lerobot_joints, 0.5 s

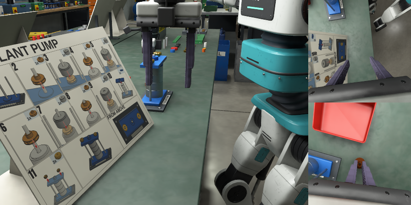R joints 104 51 -115 110 -86 74 70, 431 -240 22, 0 0 -100, -24 -97 0, 17. L joints 116 48 -106 97 -73 92 -65, 470 253 168, 0 0 -100, -92 38 0, 76. Torso joints 355. Base. Camera 614 889 363, -16 -92 -36, -98 17 0
{"right_j1.pos": 104.4, "right_j2.pos": 50.9, "right_j3.pos": -115.2, "right_j4.pos": 109.8, "right_j5.pos": -85.8, "right_j6.pos": 73.7, "right_j7.pos": 70.3, "right_grip.pos": 13, "left_j1.pos": 116.2, "left_j2.pos": 48.1, "left_j3.pos": -106.0, "left_j4.pos": 97.3, "left_j5.pos": -72.5, "left_j6.pos": 91.7, "left_j7.pos": -65.4, "left_grip.pos": 59, "t1.pos": 354.7, "forward.pos": 0.0, "left.pos": 0.0, "turn_left.pos": 0.0}

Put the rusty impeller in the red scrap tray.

{"right_j1.pos": 106.9, "right_j2.pos": 48.2, "right_j3.pos": -112.0, "right_j4.pos": 104.3, "right_j5.pos": -81.0, "right_j6.pos": 78.3, "right_j7.pos": 66.9, "right_grip.pos": 0, "left_j1.pos": 116.2, "left_j2.pos": 48.1, "left_j3.pos": -106.1, "left_j4.pos": 97.3, "left_j5.pos": -72.6, "left_j6.pos": 91.6, "left_j7.pos": -65.5, "left_grip.pos": 59, "t1.pos": 354.7, "forward.pos": -0.1, "left.pos": 0.0, "turn_left.pos": 0.0}
